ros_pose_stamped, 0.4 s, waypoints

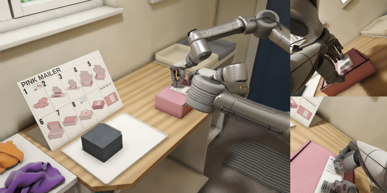R 736 -35 891, -2 1 -100, 98 -17 -2, 0, tips 18 47 134, 26 54 135, 6 52 133, -11 47 60. L 626 -24 915, 41 -4 -91, -91 8 -41, 55, tips 13 -15 134, 25 -86 135, 6 -86 135, -11 -44 70. Base. Camera 169 1100 1591, 48 -71 -52, -83 -56 0
right_pose: {position: {x: 0.7360, y: -0.0353, z: 0.8909}, orientation: {x: -0.766, y: -0.643, z: 0.004, w: 0.008}}
right_gripper: {position: 0.0000}
right_thumb: {thumb_x: 0.0179, thumb_y: 0.0466, thumb_z: 0.1336}
right_index: {index_x: 0.0259, index_y: 0.0539, index_z: 0.1352}
right_middle: {middle_x: 0.0060, middle_y: 0.0523, middle_z: 0.1333}
right_ring: {ring_x: -0.0106, ring_y: 0.0469, ring_z: 0.0601}
left_pose: {position: {x: 0.6259, y: -0.0237, z: 0.9152}, orientation: {x: -0.661, y: 0.720, z: -0.155, w: 0.141}}
left_gripper: {position: 0.0549}
left_thumb: {thumb_x: 0.0128, thumb_y: -0.0154, thumb_z: 0.1340}
left_index: {index_x: 0.0252, index_y: -0.0865, index_z: 0.1352}
left_middle: {middle_x: 0.0065, middle_y: -0.0865, middle_z: 0.1351}
left_ring: {ring_x: -0.0110, ring_y: -0.0438, ring_z: 0.0696}
base: {forward: 0.0000, left: 0.0000, turn_left: 0.000}

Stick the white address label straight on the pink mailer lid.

right_pose: {position: {x: 0.7348, y: -0.0354, z: 0.8929}, orientation: {x: -0.769, y: -0.640, z: 0.005, w: 0.008}}
right_thumb: {thumb_x: 0.0190, thumb_y: 0.0587, thumb_z: 0.1294}
right_index: {index_x: 0.0236, index_y: 0.0472, index_z: 0.1329}
right_middle: {middle_x: 0.0059, middle_y: 0.0502, middle_z: 0.1322}
right_ring: {ring_x: -0.0106, ring_y: 0.0463, ring_z: 0.0604}
left_pose: {position: {x: 0.6037, y: 0.0281, z: 0.9466}, orientation: {x: -0.656, y: 0.726, z: -0.152, w: 0.141}}
left_gripper: {position: 0.0595}
left_thumb: {thumb_x: 0.0124, thumb_y: -0.0125, thumb_z: 0.1343}
left_index: {index_x: 0.0252, index_y: -0.0885, index_z: 0.1353}
left_middle: {middle_x: 0.0065, middle_y: -0.0890, middle_z: 0.1351}
left_ring: {ring_x: -0.0110, ring_y: -0.0434, ring_z: 0.0717}
